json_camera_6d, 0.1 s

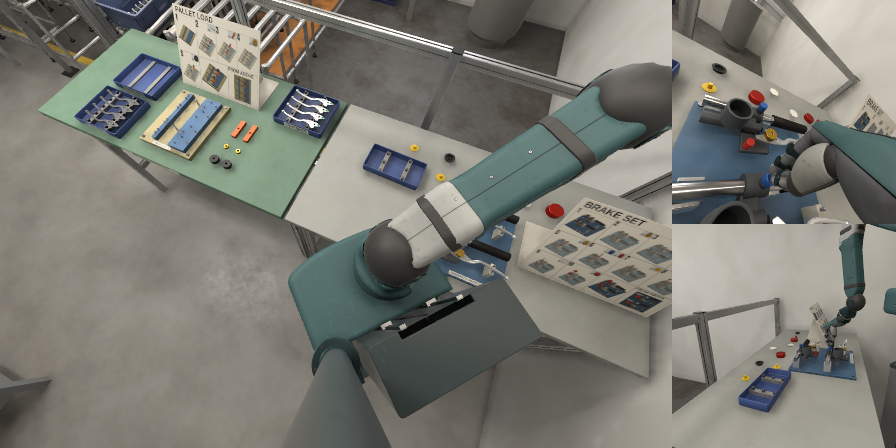R 421 21 868, 0 38 93, 89 -43 17, 0, tips 15 42 124, 24 49 125, 6 49 124. Base. Head -25 68. Camera 934, 0 -37 -93
{"arm": {"position": [0.421, 0.021, 0.868], "rotation": [-0.460, -0.824, 0.332, 0.888, -0.425, 0.175], "gripper": 0.000, "thumb": [0.015, 0.042, 0.124], "index": [0.024, 0.049, 0.125], "middle": [0.006, 0.049, 0.124]}, "base": [0.000, 0.000, 0.000], "head": [-0.437, 1.188]}

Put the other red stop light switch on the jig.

{"arm": {"position": [0.421, 0.019, 0.866], "rotation": [-0.460, -0.824, 0.332, 0.888, -0.425, 0.175], "gripper": 0.000, "thumb": [0.016, 0.051, 0.121], "index": [0.022, 0.046, 0.124], "middle": [0.006, 0.046, 0.122]}, "base": [0.000, 0.000, 0.000], "head": [-0.437, 1.188]}
